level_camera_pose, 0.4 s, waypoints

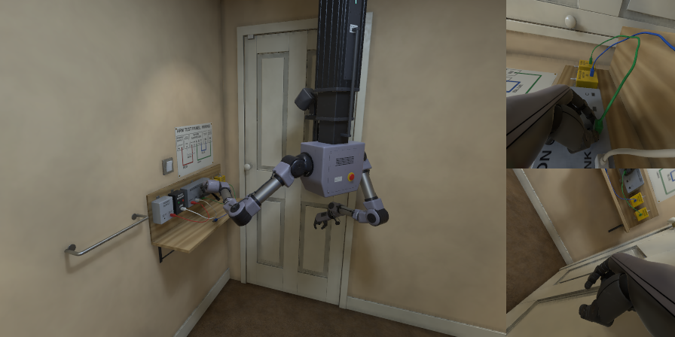R 463 855 1734, -2 90 43, -98 -11 17, 15, tips 14 25 124, 22 67 126, 5 43 74, -11 40 66, -27 38 59. L -330 575 1617, -67 67 34, -24 24 -94, 2, tips 13 -35 124, 21 -59 126, 5 -45 63, -12 -43 56, -28 -40 50. Base. Camera 1532, 0 24 97, 100 0 0
R616714684498590543402489517015t500500500i500500500m500500500r500500500l500500500 L418644654433567534476524406002t500500500i500500500m500500500r500500500l500500500 B500500500

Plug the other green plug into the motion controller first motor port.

Ri500501500 L418643654433567533476523406004t500502500i500498499
